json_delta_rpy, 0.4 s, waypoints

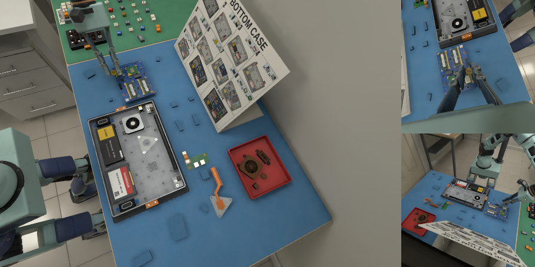R 430 245 64, -3 -52 -85, -100 8 -1, 19. Camera 451 -280 632, 24 30 -92, 89 -45 8

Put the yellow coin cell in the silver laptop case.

{"arm": {"position": {"x": -2.8, "y": -147.6, "z": 0.8}, "rotation": {"roll": -0.4, "pitch": 0.2, "yaw": -0.5}, "grip": 0.11}}
